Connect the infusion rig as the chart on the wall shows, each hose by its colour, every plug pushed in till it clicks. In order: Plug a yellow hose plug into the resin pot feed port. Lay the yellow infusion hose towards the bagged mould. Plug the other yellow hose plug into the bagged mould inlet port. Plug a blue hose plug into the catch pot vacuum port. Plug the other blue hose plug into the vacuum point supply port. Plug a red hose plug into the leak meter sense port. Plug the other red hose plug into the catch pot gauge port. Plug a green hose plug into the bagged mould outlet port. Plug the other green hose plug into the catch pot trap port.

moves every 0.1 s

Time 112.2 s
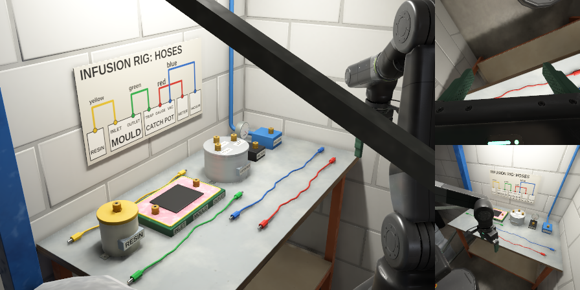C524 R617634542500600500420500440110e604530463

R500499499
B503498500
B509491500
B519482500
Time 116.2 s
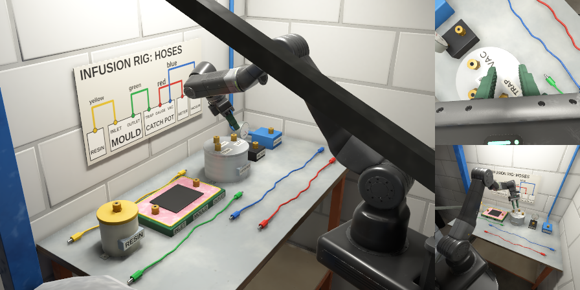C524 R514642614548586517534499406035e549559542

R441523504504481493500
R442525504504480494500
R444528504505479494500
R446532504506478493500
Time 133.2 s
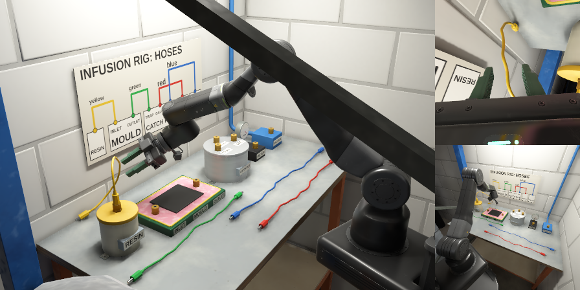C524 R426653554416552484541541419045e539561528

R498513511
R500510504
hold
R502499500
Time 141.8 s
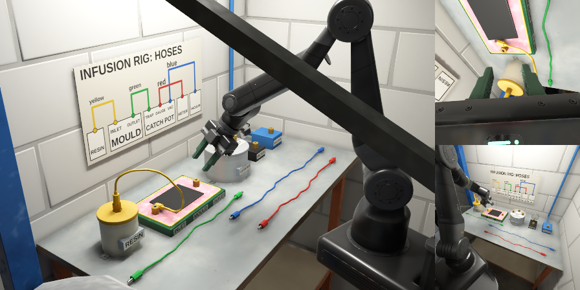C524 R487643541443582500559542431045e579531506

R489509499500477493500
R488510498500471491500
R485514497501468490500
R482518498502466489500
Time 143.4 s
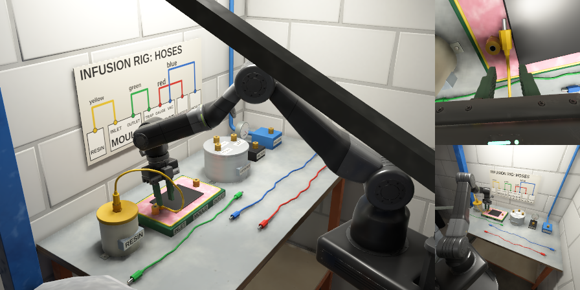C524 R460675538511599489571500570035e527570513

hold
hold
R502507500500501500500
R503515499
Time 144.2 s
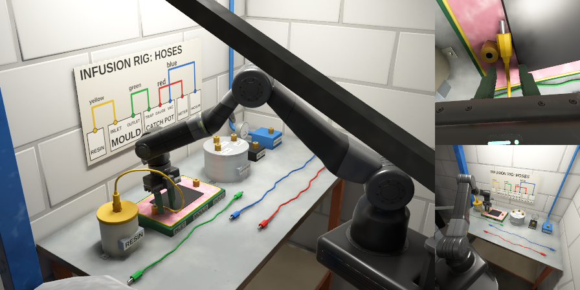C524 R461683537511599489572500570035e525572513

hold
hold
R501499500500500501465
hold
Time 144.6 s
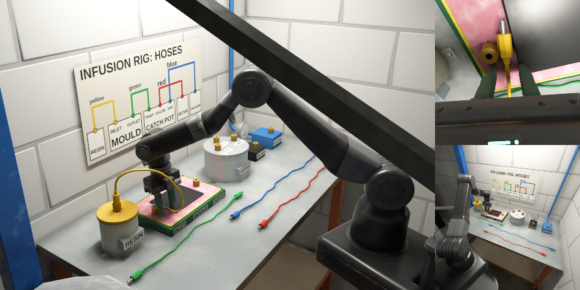C524 R461683537510599489572500570035e525573513

R502499500
hold
hold
hold
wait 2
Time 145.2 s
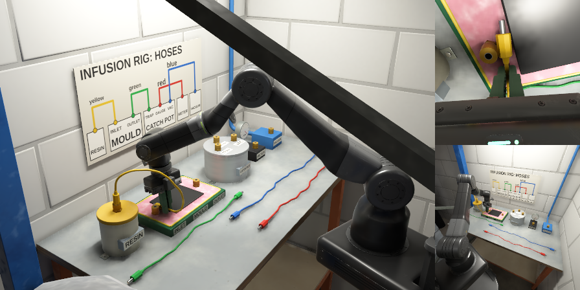C524 R461683537510599489572500570005e525572513

R502493501
R503487502500501500500
R506485504500505500500
R508486505500509500500
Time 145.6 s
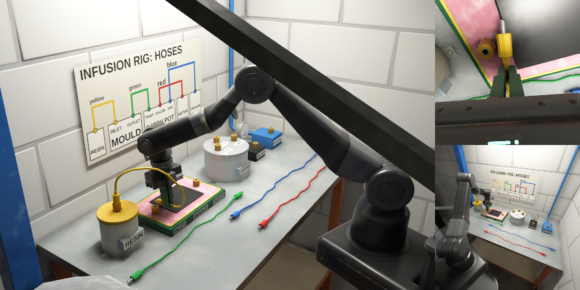C524 R462679539510599489575500566005e527570513

R509488507500512500500
R511491508500513500500
R512494509500514500500
R512497510500514500500
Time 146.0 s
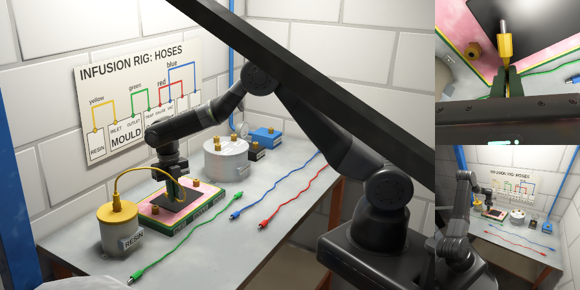C524 R467676542507599487587500549005e531566516

R512500510500514500500
R511502509501514500500
R510506508501514500500
R509509506500513500500
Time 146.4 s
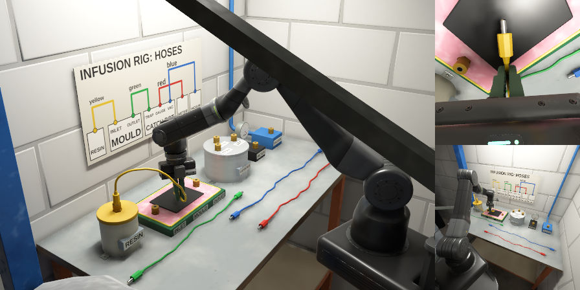C524 R471678546504599486595500530005e533564518

R506511504500510500500
R504510503500506500500
R503506501
R502502500500501500500
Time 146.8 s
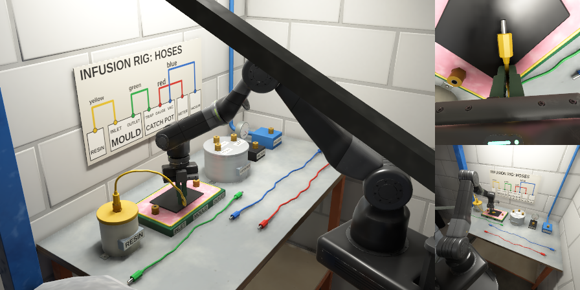C524 R472682547504599485597500522005e533565520

R501499500
hold
hold
R501499500500500500530
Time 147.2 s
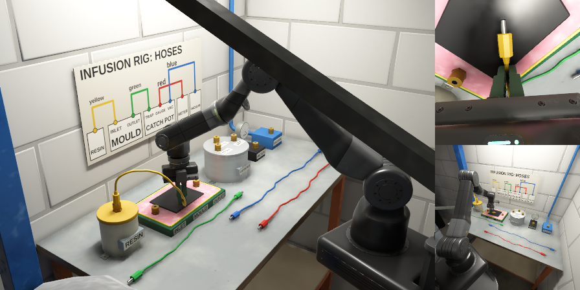C524 R472682547504599485598500522005e532565520

hold
hold
hold
hold
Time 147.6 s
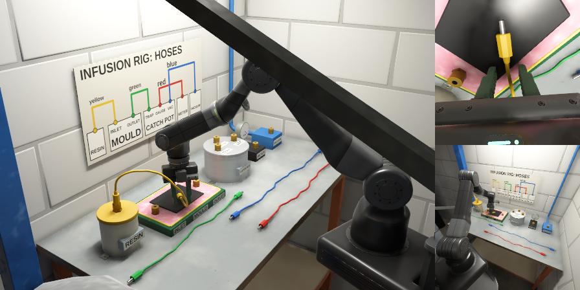C524 R472682547504599485598500522035e532565520

hold
R502496500
R502484500
R501472500502501501500
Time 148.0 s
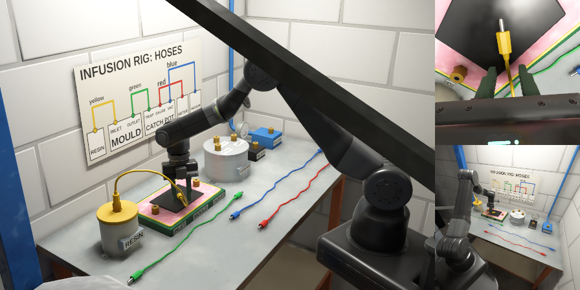C524 R472677547504599486598500522035e534564519

R501472503511501503500
R500479507521501504500
R499488510525501505500
R498494512525500505500
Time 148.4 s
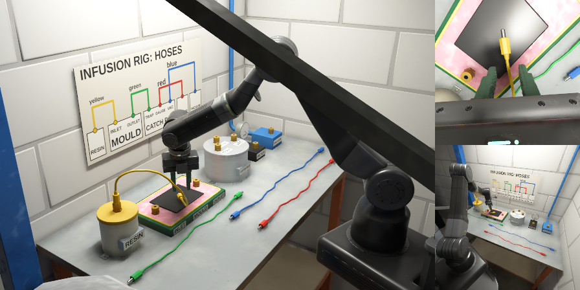C524 R471670551497599515598499520035e539556512

R498497513524500505500
R498497511523500505500
R499498508520500505500
R500502505516500504500
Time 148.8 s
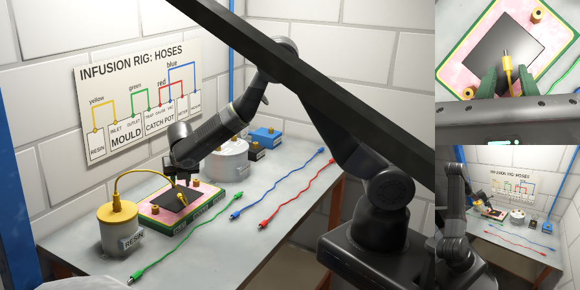C524 R470669555491589545598500520035e539555507

R501509503510500503500
R501514502
R501510501
hold
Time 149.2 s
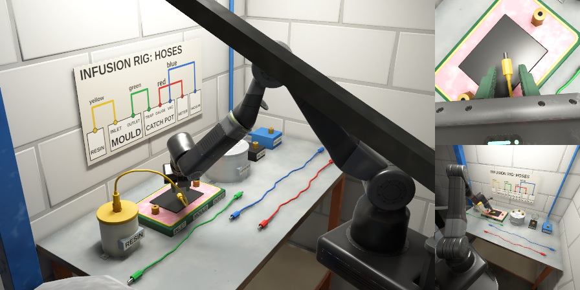C524 R470674556490586550598500520035e536558506

hold
hold
R501499500
R500504502501499500500
R499512504503496500500
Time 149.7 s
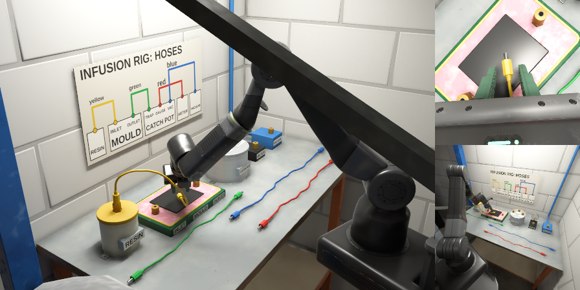C524 R470675556489585551598500521035e536558506

R499516505503495501500
R500516504502496501500
R501512502502497501500
R501509501
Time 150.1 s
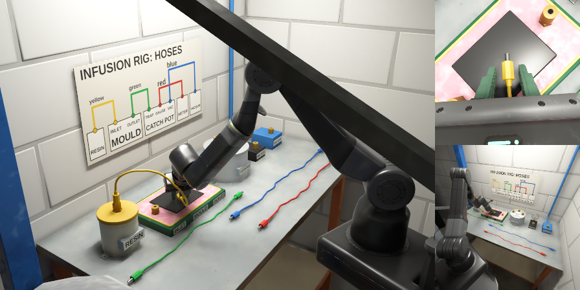C524 R469682558485584553596500527035e533562508

R502505501
hold
hold
R501499499500500500465
hold
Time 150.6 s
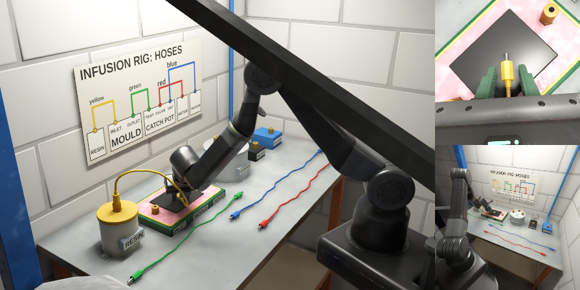C524 R469683558485584553596500527035e532563509

hold
hold
hold
hold
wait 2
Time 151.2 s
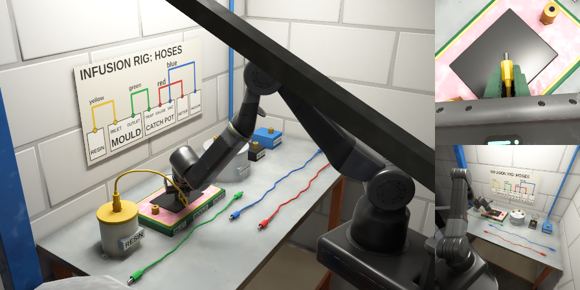C524 R469683558485584553596500527017e532563509

R501488500499500500500
R500478499497501499500
R498478497492503498500
R497485495486505496500
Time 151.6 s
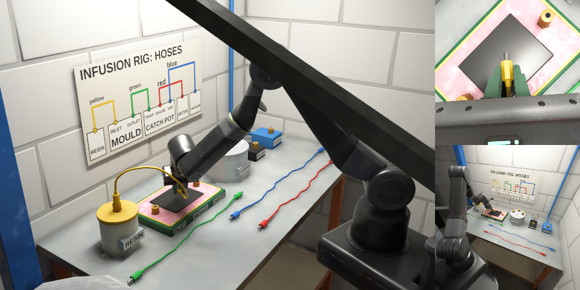C524 R469676557489588546597500524017e535559508

R495490494482506495500
R494493492480507496500
R492494489479507496500
R490494487477507496500
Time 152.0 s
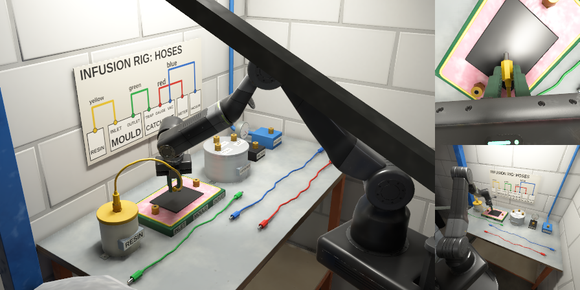C524 R465673553498598519599499514017e535560511

R489493487476507497500
R488492486476508498500
R488491485476508498500
R488491485475507499500
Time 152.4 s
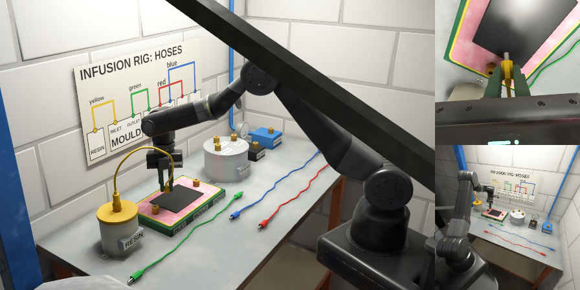C524 R459670547501599483600499504017e531566518

R487490486475508500500
R488490487475508500500
R490492488475508501500
R491494490476508502500
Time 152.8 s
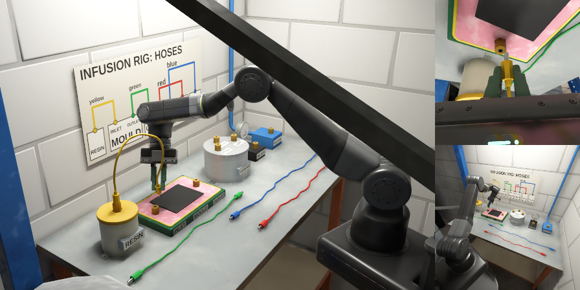C524 R453666541496586449600500493017e528574527

R493497492478507502500
R495501493482506501500
R497507495488504501500
R498512497494502501500
